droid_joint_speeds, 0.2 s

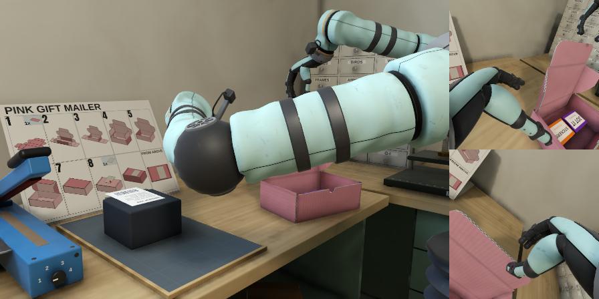R joints 105 30 -63 73 87 -100 93, 638 16 1087, 10 0 -99, 99 4 10, 36, tips 13 15 105, 18 64 105, 4 64 105. L joints 45 66 -27 90 132 -55 33, 573 225 974, -16 -83 -53, -98 18 1, 81, tips 13 11 103, 18 -88 105, 4 -90 105. Torso joints 205. Base. Camera -162 688 1118, 86 -48 -17, -49 -87 1

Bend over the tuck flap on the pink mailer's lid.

[-0.04, -0.09, -0.03, -0.15, -0.01, 0.03, -0.03, 0.61, 0.000, 0.019, -0.002, 0.000, -0.017, -0.002, 0.000, -0.006, 0.000, 0.00, 0.00, 0.00, 0.01, 0.00, 0.00, 0.00, 0.00, 0.000, 0.000, 0.000, 0.000, 0.000, 0.000, 0.000, 0.000, 0.000, 0.000, 0.000, 0.000, 0.00]
